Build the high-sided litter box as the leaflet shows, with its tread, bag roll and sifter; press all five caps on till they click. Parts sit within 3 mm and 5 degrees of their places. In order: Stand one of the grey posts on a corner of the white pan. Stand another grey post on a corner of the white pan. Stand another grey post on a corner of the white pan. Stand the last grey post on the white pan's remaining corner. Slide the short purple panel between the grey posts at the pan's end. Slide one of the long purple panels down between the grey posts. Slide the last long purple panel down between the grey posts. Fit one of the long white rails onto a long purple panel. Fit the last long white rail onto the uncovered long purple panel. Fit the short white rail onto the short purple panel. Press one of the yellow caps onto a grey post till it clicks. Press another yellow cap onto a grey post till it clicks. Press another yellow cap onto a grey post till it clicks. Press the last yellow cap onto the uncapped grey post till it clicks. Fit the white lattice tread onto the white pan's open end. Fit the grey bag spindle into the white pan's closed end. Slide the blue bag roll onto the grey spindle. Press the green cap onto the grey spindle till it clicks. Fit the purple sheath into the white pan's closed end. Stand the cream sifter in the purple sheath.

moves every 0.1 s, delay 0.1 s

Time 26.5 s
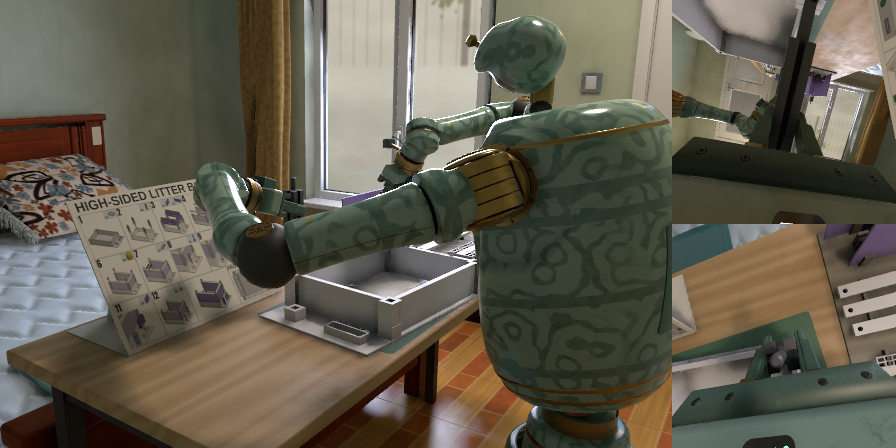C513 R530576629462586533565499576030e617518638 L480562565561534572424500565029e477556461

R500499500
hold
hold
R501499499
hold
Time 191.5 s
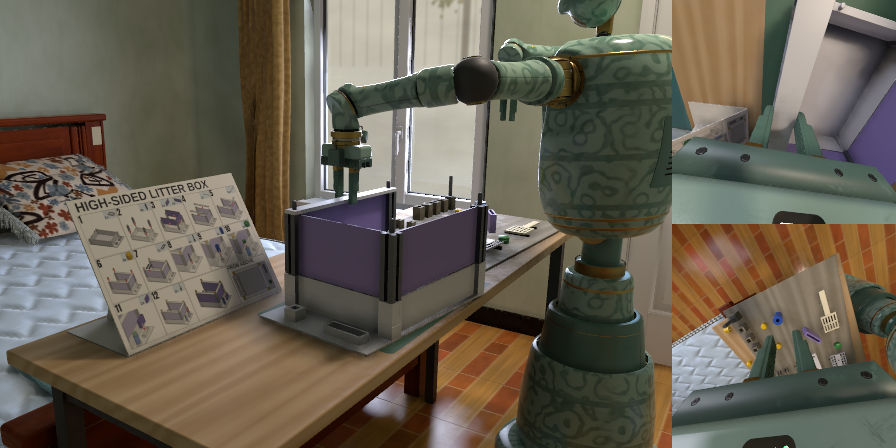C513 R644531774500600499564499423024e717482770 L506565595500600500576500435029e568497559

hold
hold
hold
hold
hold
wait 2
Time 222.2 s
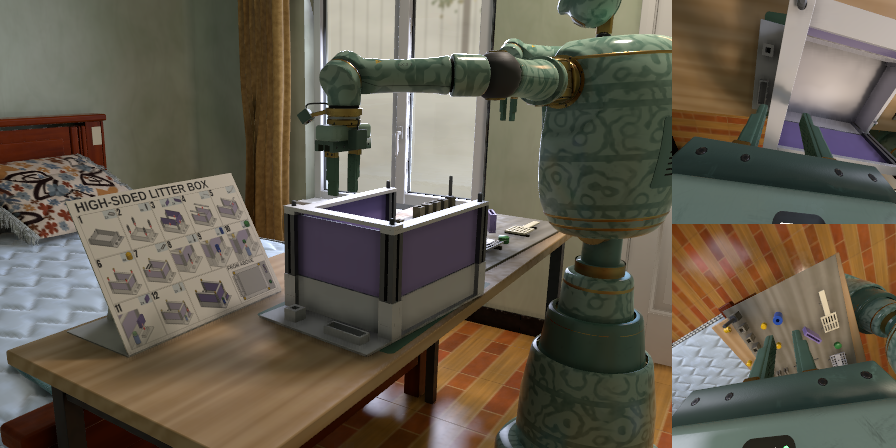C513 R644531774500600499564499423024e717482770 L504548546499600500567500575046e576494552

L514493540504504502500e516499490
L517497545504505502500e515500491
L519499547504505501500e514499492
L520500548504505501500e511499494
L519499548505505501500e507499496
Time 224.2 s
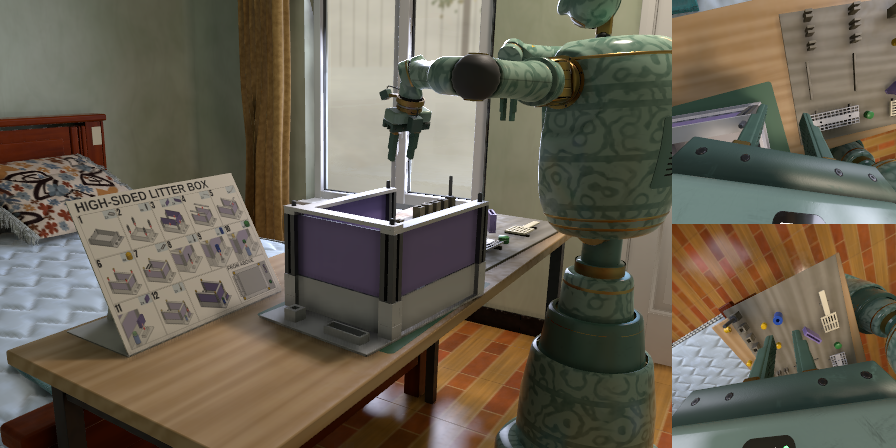C513 R644531774500600499564499423024e717482770 L542546643490595528589496546046e568495559

L513506525
L505502508501501500500
hold
hold
L509504518501501501500
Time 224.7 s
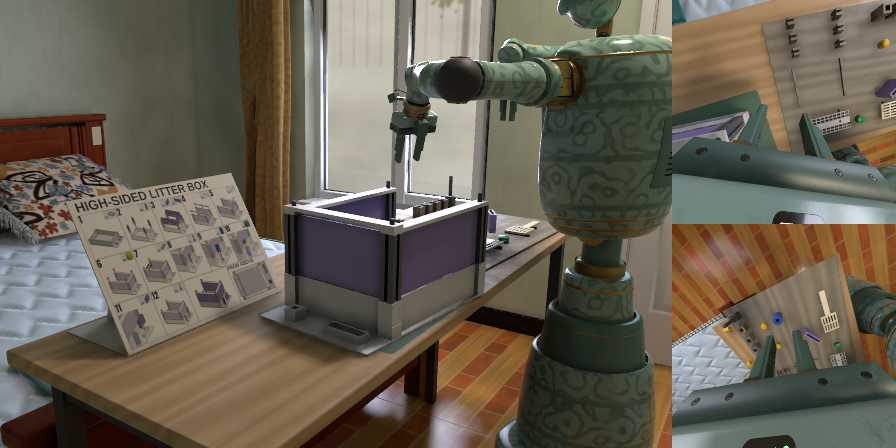C513 R644531774500600499564499423024e717482770 L547548654490595531590496543046e561497566

L519510537502502501500
L523514545503503501500
L523515544503504502500e477510542
L522514541503504502500e480509543
L521513540503503501500
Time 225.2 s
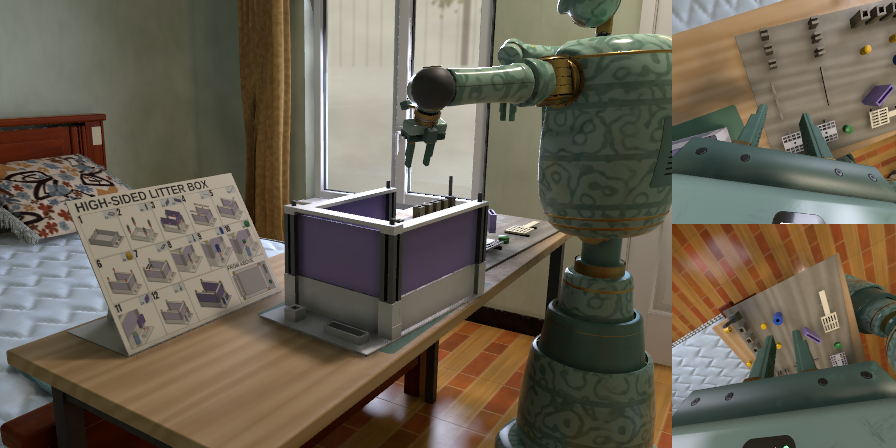C513 R644531774500600499564499423024e717481770 L557555675489593535593497538046e551501582

L521514541503503501500
L522515542503504502500
L524516543503504502500
L523516543503503502500
L522515543503503501500
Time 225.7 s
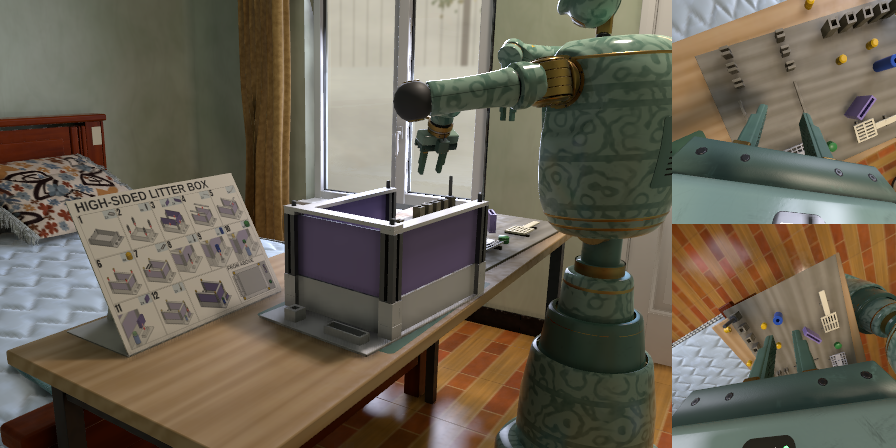C513 R644531774500600499564499423024e717482770 L569563698489591540595498532046e545508608

L522514543503503501500
L523514542503503502500
L523513541503504502500e510512544
L523513540503504502500e513511541
L523513539503503502500
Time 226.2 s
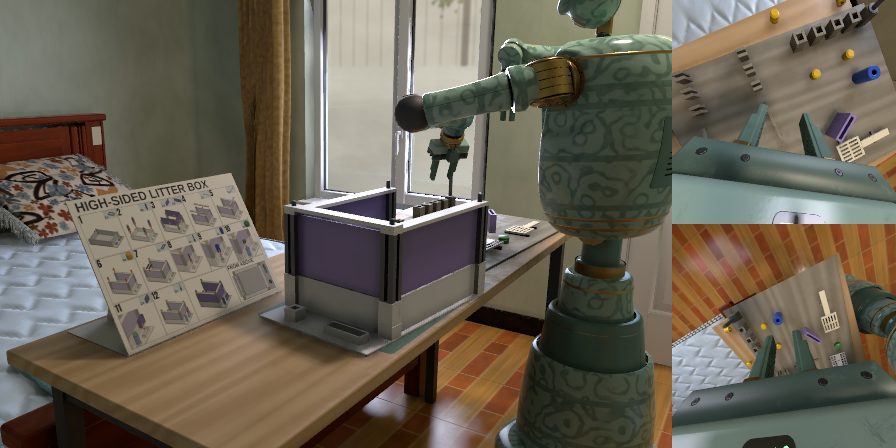C513 R644531774500600499564499423024e717482770 L581571719489589544596498526046e548517634

L521515540503503501500
L517519540503503501504
L513526536
L509533531501501501497
L506534526
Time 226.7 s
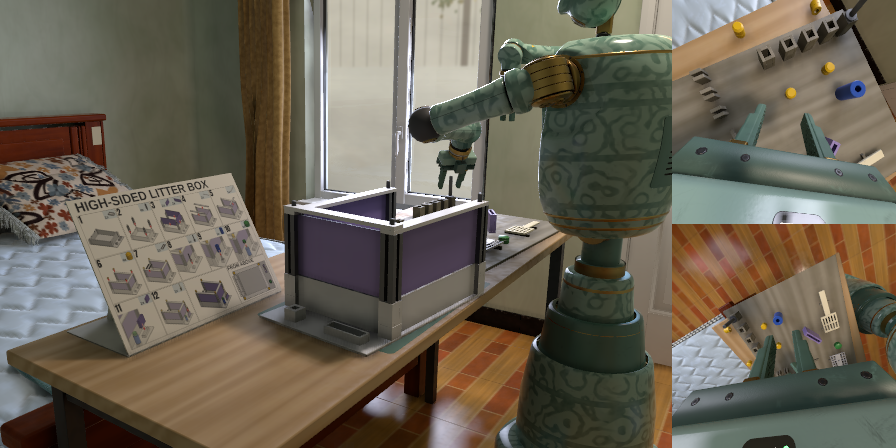C513 R644531774500600499564499423024e717482770 L591581740490587548598499521050e559525653

L503532522
L501526517
L500518512
L500509506
L499503501
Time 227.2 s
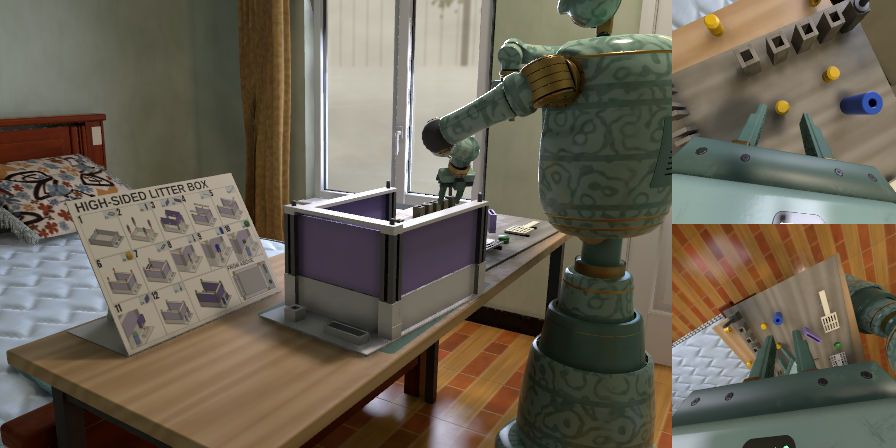C513 R644531774500600499564499423024e717482770 L594596752490587548598500521047e569533661

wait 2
L500500500
hold
L500501500
L500509503
L500517506
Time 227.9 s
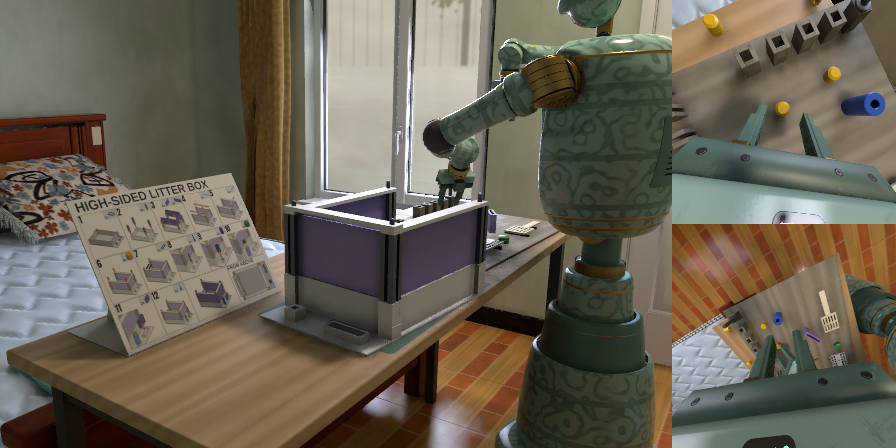C513 R644531774500600499564499423024e717482770 L593598752490587549598500521047e570533662

L500522506e510507506
L499522505501500500493e510507505
L499521506e512508506
L499520506
L500512504
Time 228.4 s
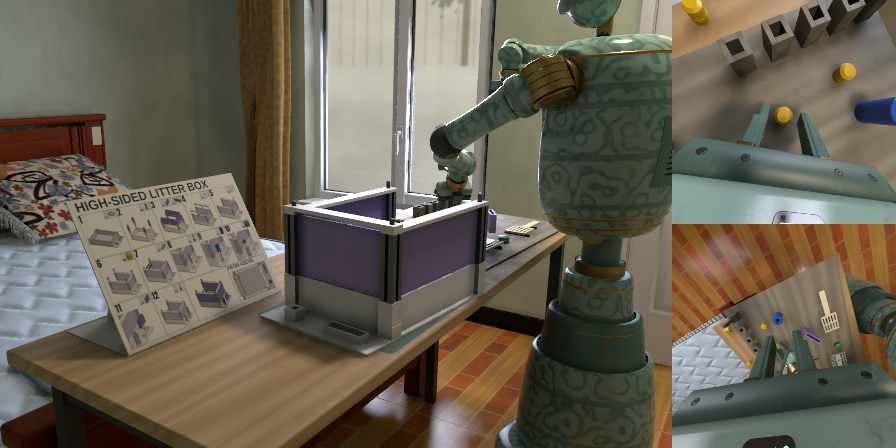C513 R644531774500600499564499423024e717482770 L593609756490587549598500521040e576537665

hold
hold
hold
L500500500500500500460
hold
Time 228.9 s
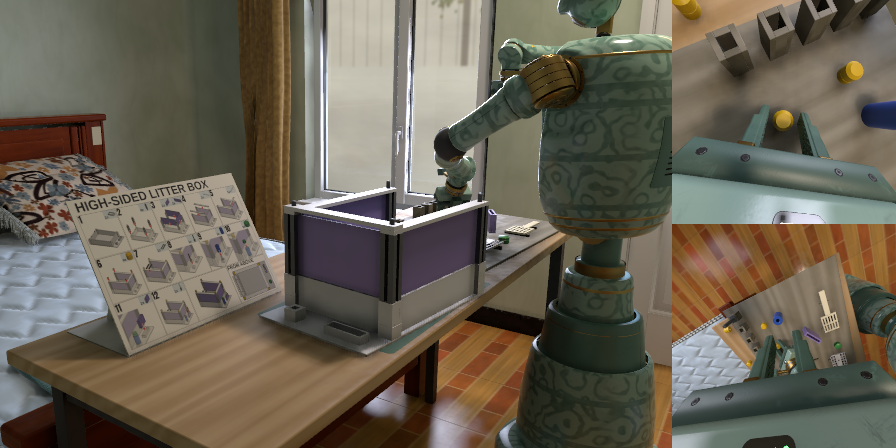C513 R644531774500600499564499423024e717482770 L593612757490586549598500521040e578539666

hold
hold
hold
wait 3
L500489499
L500477499
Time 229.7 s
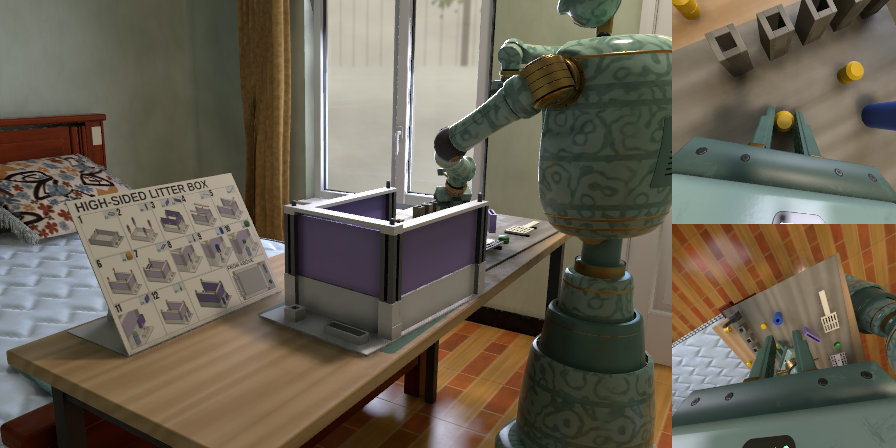C513 R644531774500600499564499423024e717482770 L593612757490586549598500521025e578539666

L499464499
L499456498
L498454492e480478495
L498456485e478477491
L497456480
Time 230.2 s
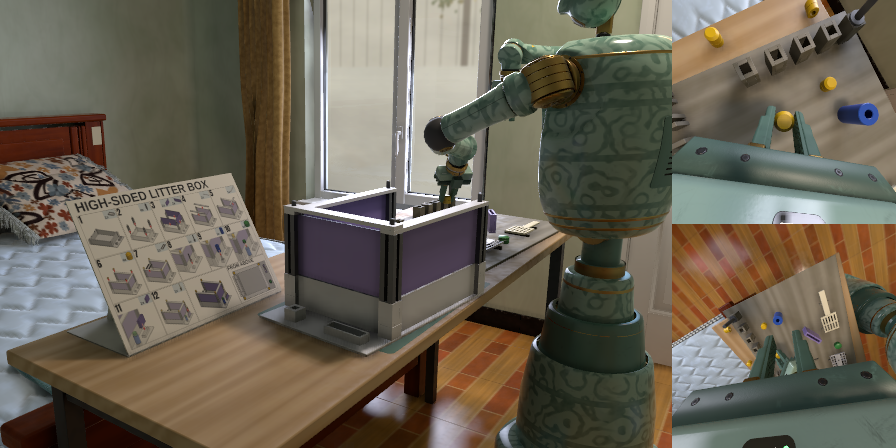C513 R644531774500600499564499423024e717482770 L592593755490586549598500521025e569531663

L496456478
L495457478
L494460478499499500500
L490465474499498500500
L486471470499496500500
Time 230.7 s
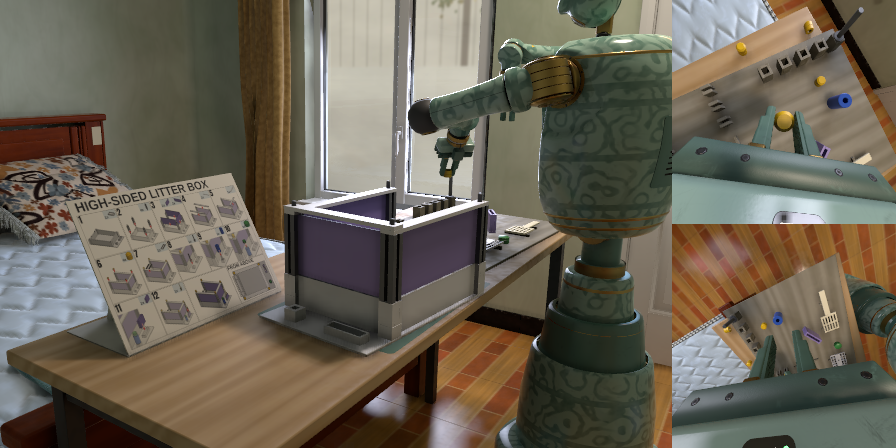C513 R644531774500600499564499423024e717482770 L590569744489586550598500521025e558519655

L482477464499494500500
L478483460499492500500
L475487459500491500500
L474489460500491500500
L473490459499491500500
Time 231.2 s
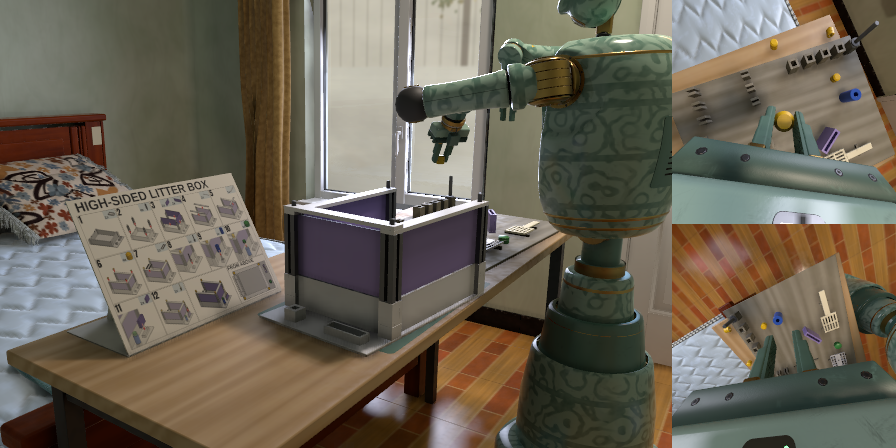C513 R644531774500600499564499423024e717482770 L579558724483586548595500533025e548511638

L472491459499491500500
L473491458499491500500
L474490457499491500500
L473490457500491500500
L473490458500492500500
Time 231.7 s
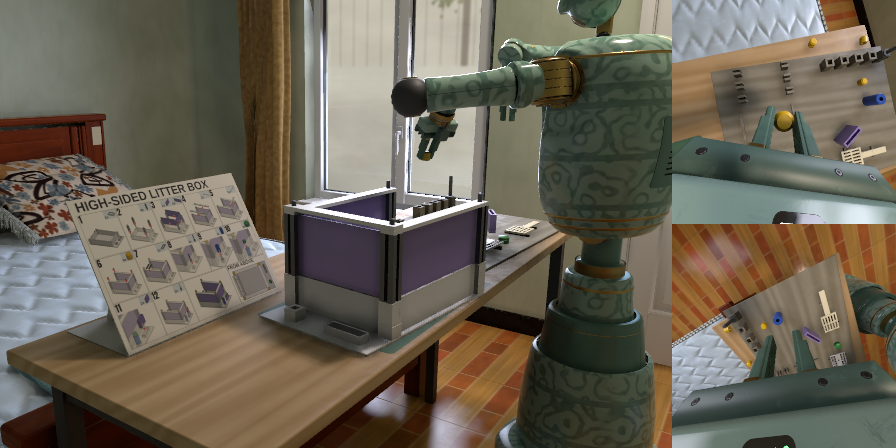C513 R644531774500600499564499423024e717482770 L565553704477586545589500546025e544506613

L473490457499491500500
L474490457499491500500
L474489458500491500500
L474488457500491500500
L474489457499491499500
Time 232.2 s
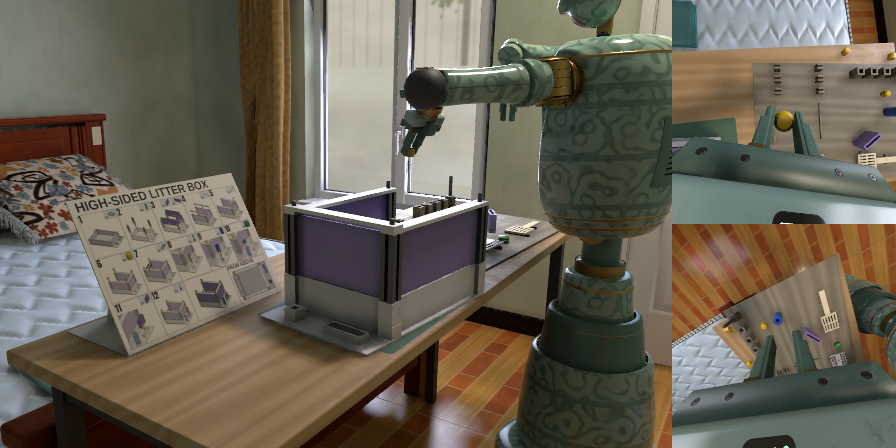C513 R644531774500600499564499423024e717482770 L551547681469586540580500560025e549501586

L476491460499492500500
L484494475500495500500
hold
hold
hold
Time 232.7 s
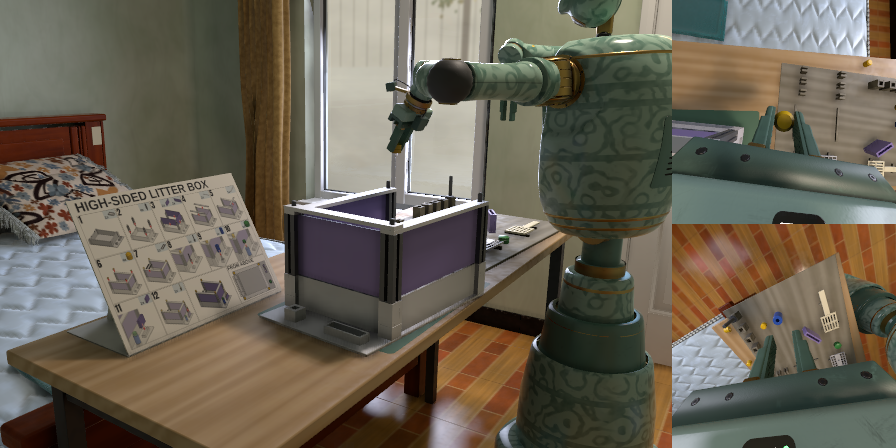C513 R644531774500600499564499423024e717482770 L539542663465586536572499570025e558497571

hold
hold
L490496482500496500500
L479494464500492500500
L475496457500491500500e526497470
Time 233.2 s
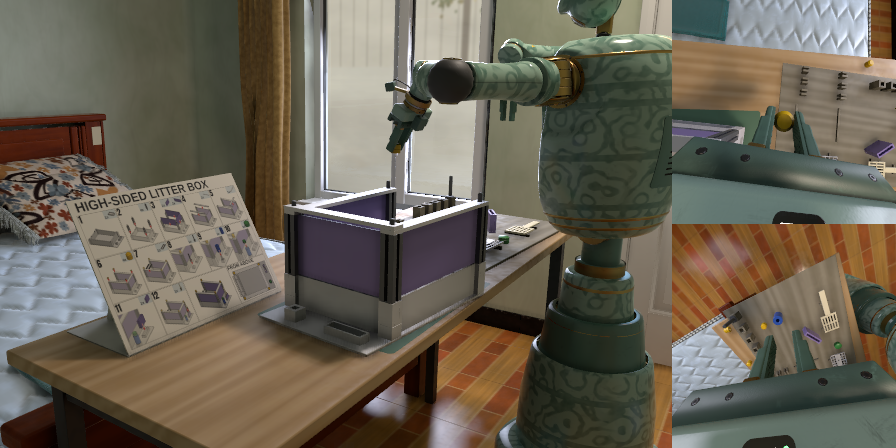C513 R644531774500600499564499423024e717482770 L537542660464587535570500572025e559497568

L474498457500491500500e525500474
L473499457500490500500
L474500458499490500500
L474500457499490500500
L474499457500490501500
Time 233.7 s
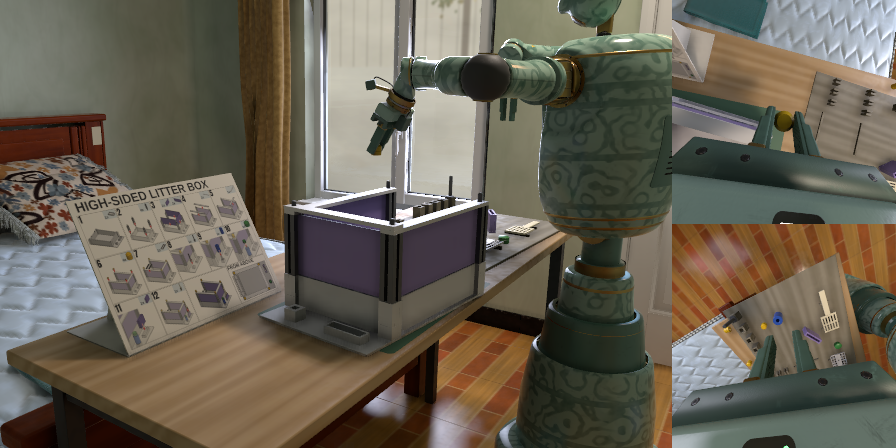C513 R644531774500600499564499423024e717481770 L523541637459587528556500583025e573495554

L475499457500490501500e518501488
L476499457500490500500e515503490
L476500456500490500500e513502492
L475500456499490501500e510500494
L474501457499490500500e506501497
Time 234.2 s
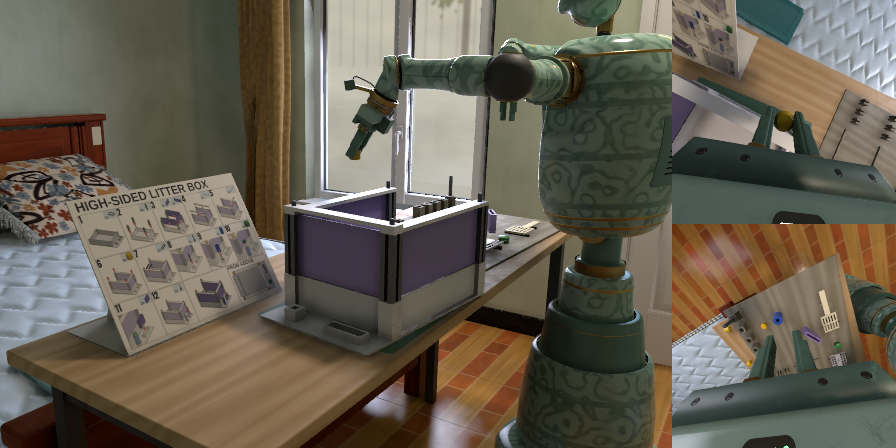C513 R644531774500600499564499423024e717481770 L508541613454587521540499592025e582495548

L473501458500490500500e502501499
L474500458500490501500e502501499
L475499456499490501500e499501500
L475501455499490500500e497502502
L475502458500491500500e495501503
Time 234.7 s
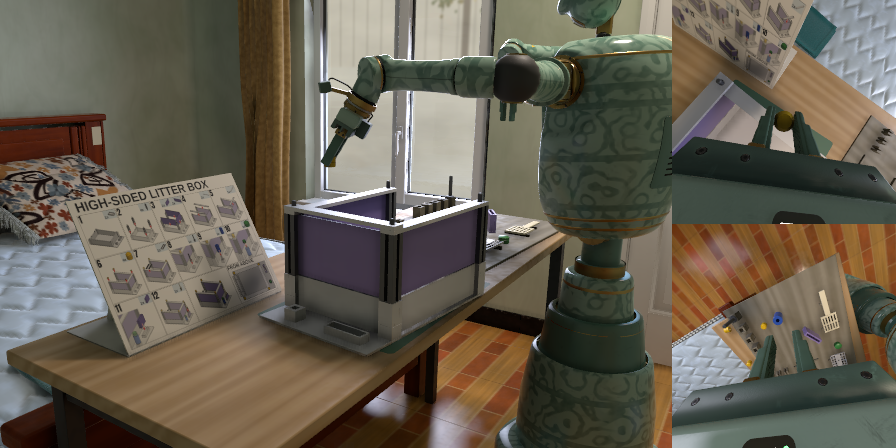C513 R644531774500600499564499423024e717482770 L495542591452587512523499597025e584496547

L476507461500492501500e493503504
L478511464499493501500e491503505
L480518470
L483520478
L488518486500499501500
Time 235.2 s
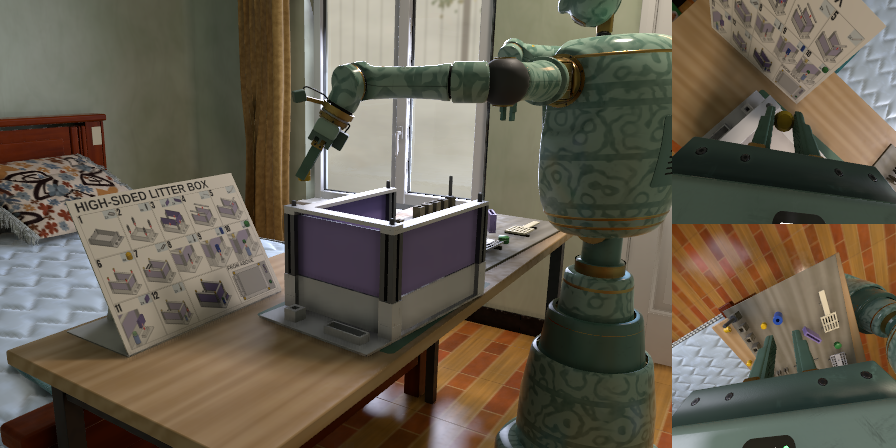C513 R644531774500600499564499423024e717481770 L481547568451587505509500600025e579497550

L493513493
L497506497
hold
hold
hold
L501500500
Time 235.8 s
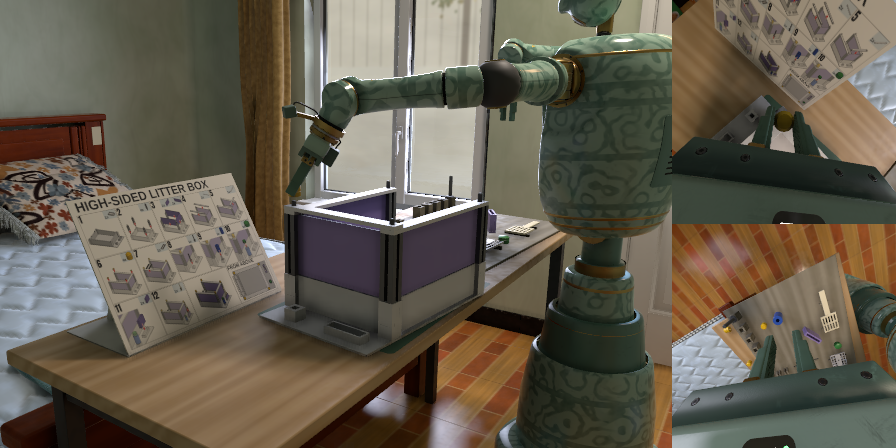C513 R644531774500600499564499423024e717481770 L477553564450586504508500600025e576498552

L501501500
L500503501
L499504502
L500503501
hold
L501500499
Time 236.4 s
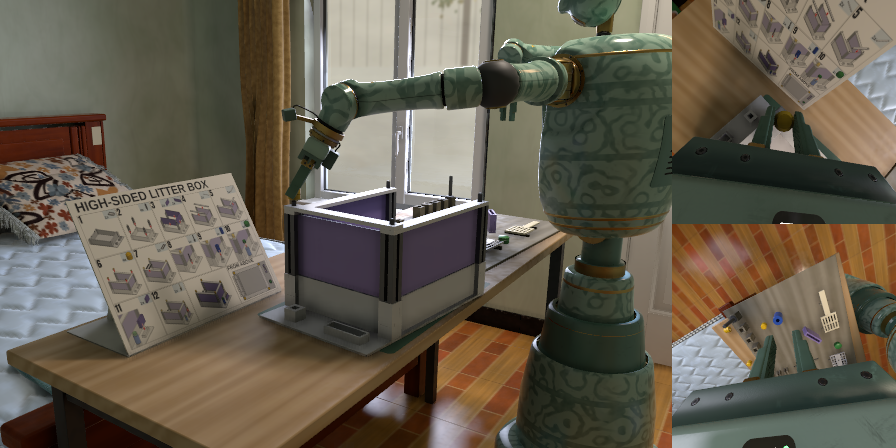C513 R644531774500600499564499423024e717481770 L477555565450586504508500600025e576498552

L501500500
L500501500
L500501500
L501501501
L501502501
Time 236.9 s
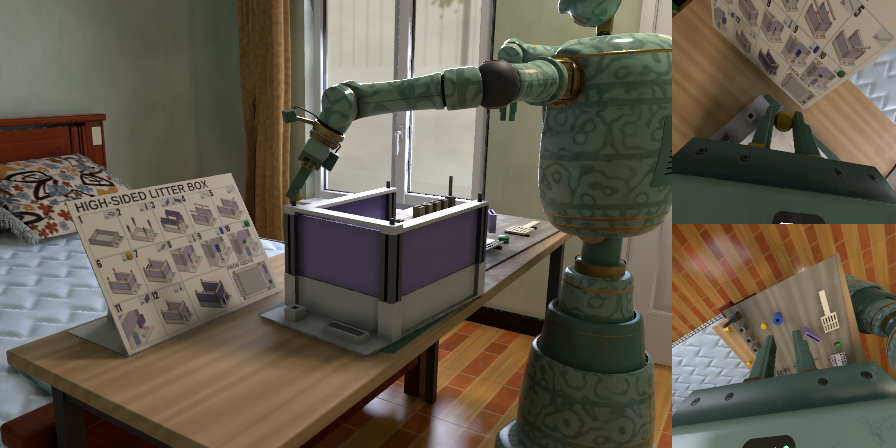C513 R644531774500600499564499423024e717481770 L477555564450586504508500600025e576498552

L501502500
L501503500
L500500500
hold
hold
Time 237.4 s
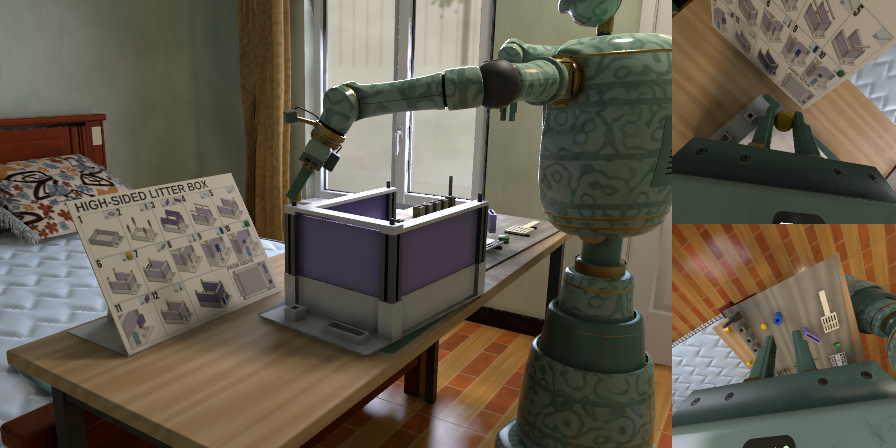C513 R645531774500600499564499423024e717481770 L478555565450586504508500600025e576498552

hold
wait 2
L500499499
L499498497
L498498497
hold
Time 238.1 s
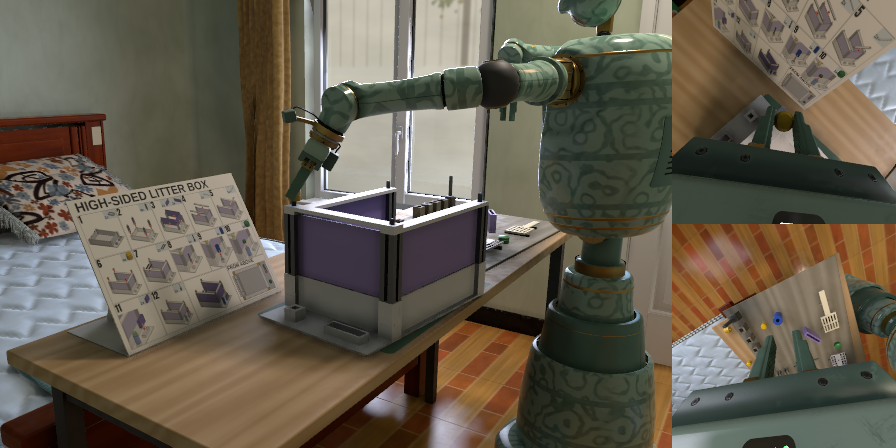C513 R644531774500600499564499423024e717481770 L477555564450586504508500600025e576498552

hold
L501500500
hold
L501501499
L501502499
L501502500
L501502500
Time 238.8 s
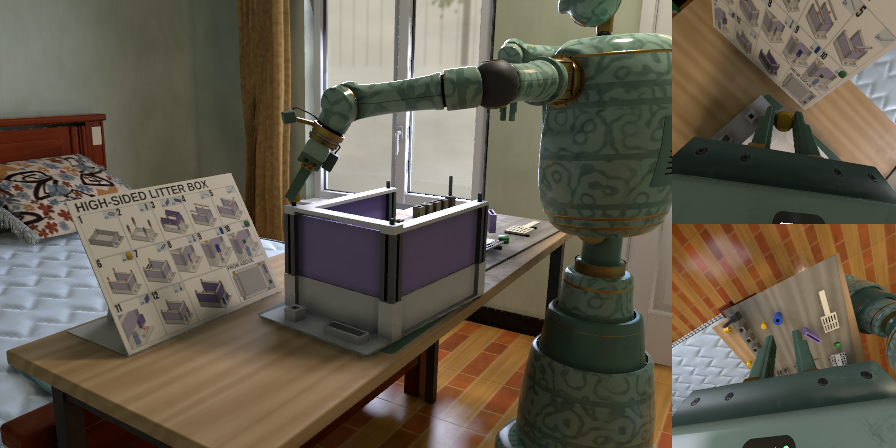C513 R644531774500600499564499423024e717481770 L477556564450586504508500600025e576498552

L501503500
L500504500
L500500499
L500496500
hold
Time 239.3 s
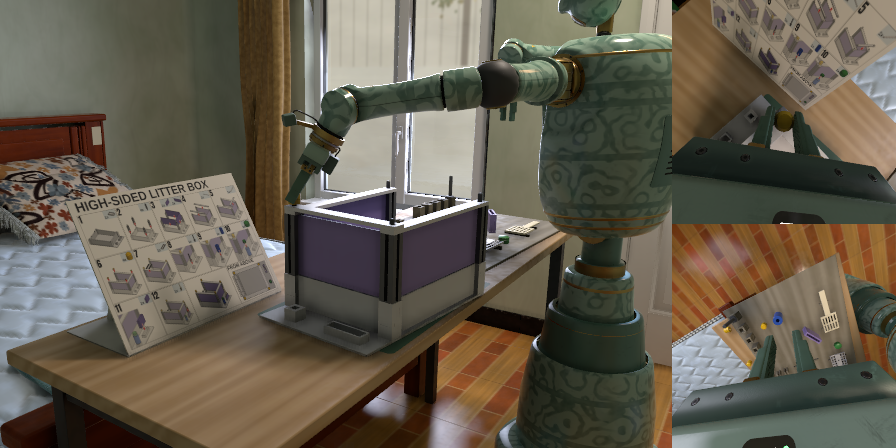C513 R644531774500600499564499423024e717481770 L477557564450586504508500600025e576498552

hold
L500500500
hold
hold
L501501500
hold
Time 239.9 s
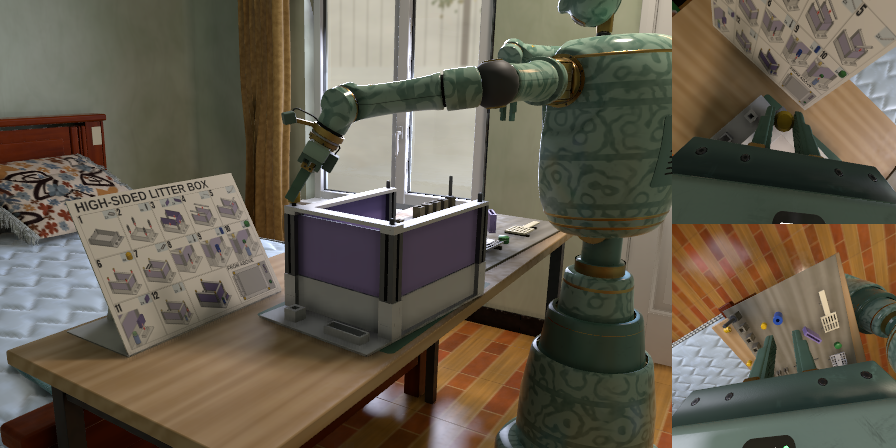C513 R644531774500600499564499423024e717481770 L477556564450586504508500600025e576498552

L500501499
hold
L499501500
L499501500
L500501500
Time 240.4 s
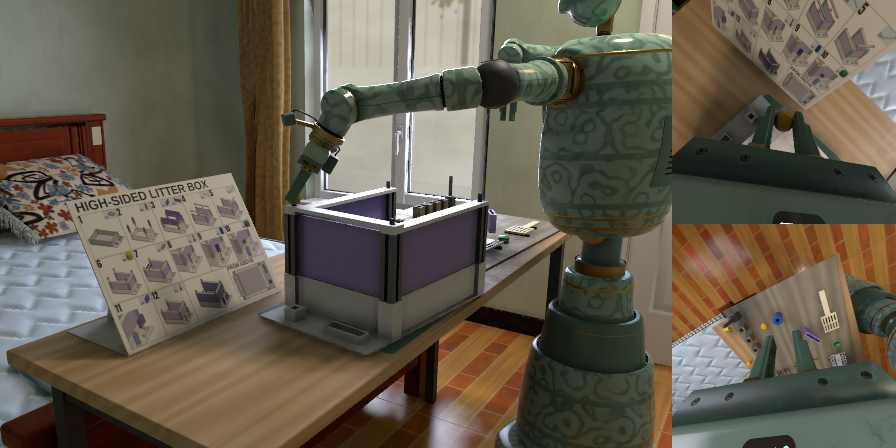C513 R644531774500600499564499423024e717481770 L477557564450586504508500600025e575498553

L500501500
L499502500
L499502500
L500503499
hold
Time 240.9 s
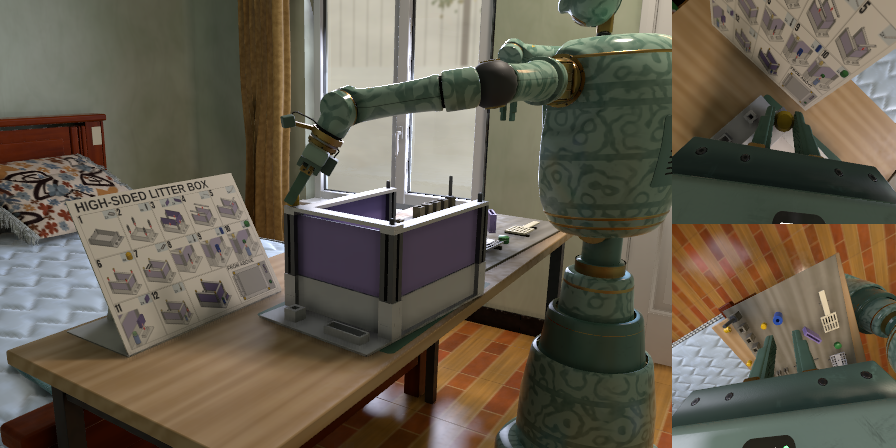C513 R645531774500600499564499423024e717481770 L476558564450586504508500600025e575498553

L500503500
L500504500
L500505500
L500506500
hold
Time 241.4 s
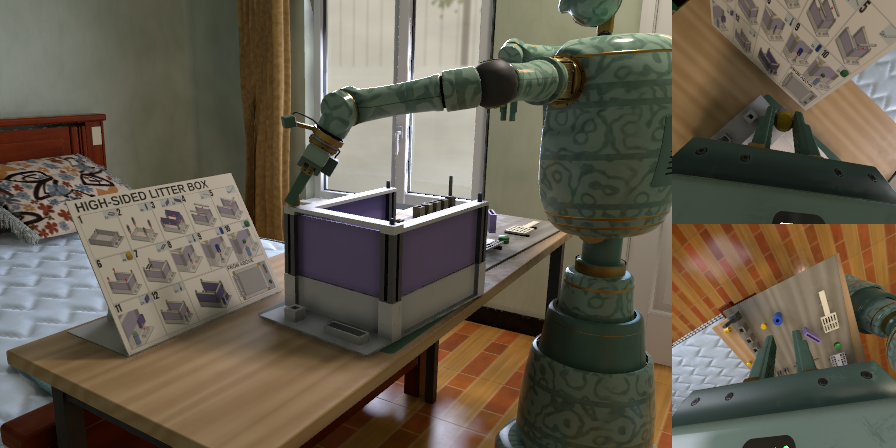C513 R645531774500600499564499423024e717481770 L477558564450586504508500600025e575498553

L499507499
L499508499
hold
L500509500
hold
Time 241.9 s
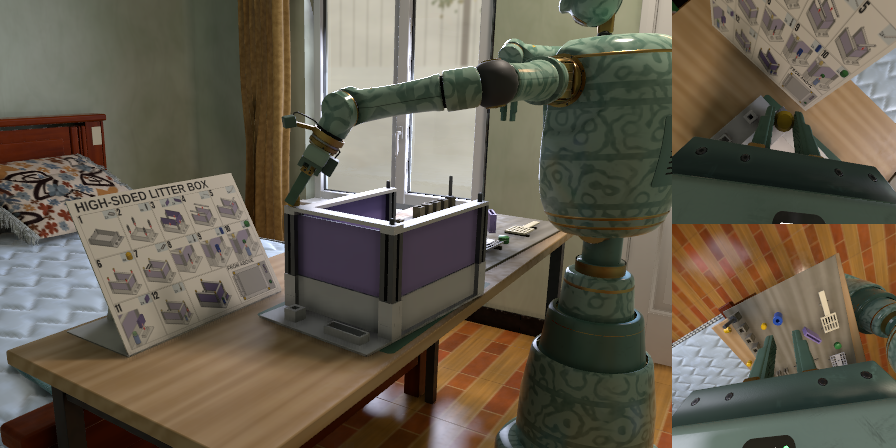C513 R645531774500600499564499423024e717481770 L477558564449586504508500600025e575498553

hold
L499508499
L500506499
L500505499
L500504499
L501502500
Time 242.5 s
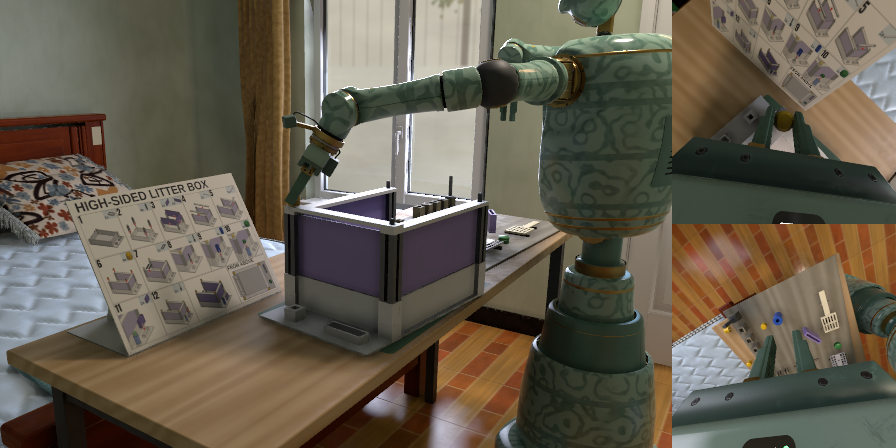C513 R645531774500600499564499423024e717481770 L477558564449586504508500600025e575498553

L501501500
L501500500
hold
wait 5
L501499499
L501498499
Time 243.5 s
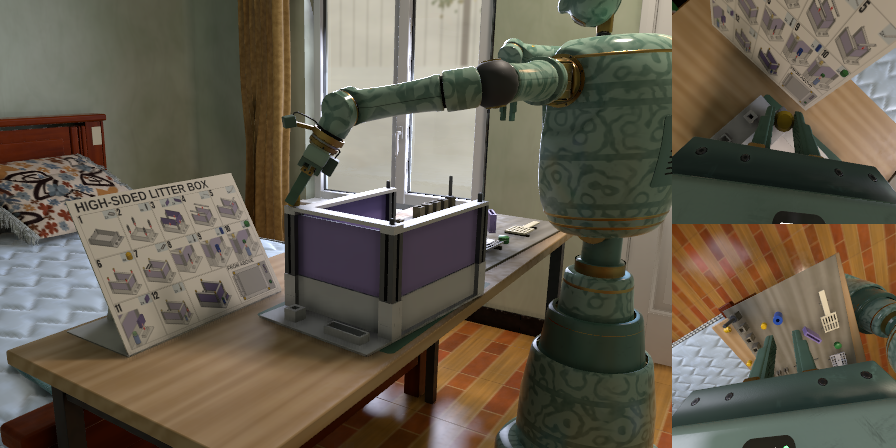C513 R644531774500600499564499423024e717481770 L477558564449586504508500600025e575498552

hold
hold
hold
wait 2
L501499500500500499525
hold
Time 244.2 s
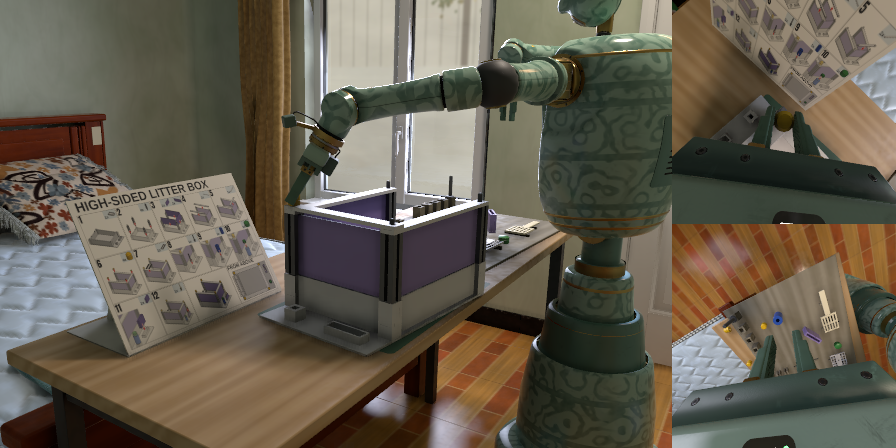C513 R644531774500600499564499423024e717481770 L477558564450586505508500600025e576498552

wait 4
L500499500
hold
hold
hold
L504489500
L508478501
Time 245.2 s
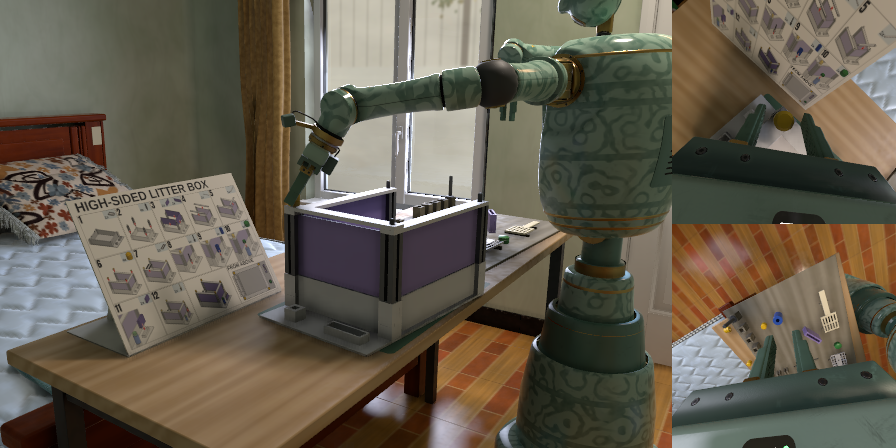C513 R644531774500600499564499423024e717481770 L477557564450587504508500600050e575498553

L513470505500502500500
L516467512500503500500
L518475524500506500500e511498493
L518486536500509500500e508500495
L518493544500510500500e505499497
